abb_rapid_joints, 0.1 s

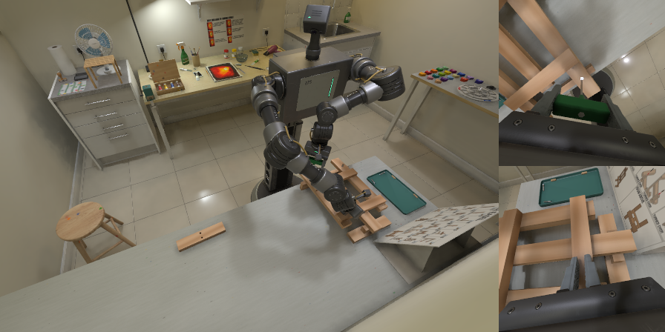R joints 87 20 -120 74 -23 28 -117, 596 -51 105, -6 65 -76, 100 9 0, 12. L joints 108 -22 -111 101 -60 12 -17, 344 -112 178, -1 1 -100, -76 -65 0, 75. Torso joints 787. Base. Camera 921 -689 975, -64 26 -73, 40 92 -2
T_ROB_R: MoveAbsJ [87.4,19.8,-120.4,74.3,-23.5,28.4,-117.4], vmax, fine, tool0;
T_ROB_R: g_MoveTo 11.6;
T_ROB_L: MoveAbsJ [108.4,-22.0,-110.7,100.9,-60.0,12.5,-17.0], vmax, fine, tool0;
T_ROB_L: g_MoveTo 74.9;
Set_torso [787.5];
Set_base [0.0,0.0,0.0];

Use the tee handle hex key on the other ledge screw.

T_ROB_R: MoveAbsJ [87.0,19.3,-120.7,73.7,-23.6,28.5,-117.4], vmax, fine, tool0;
T_ROB_L: MoveAbsJ [108.4,-18.4,-108.0,104.4,-62.6,12.3,-3.7], vmax, fine, tool0;
T_ROB_L: g_MoveTo 64.9;
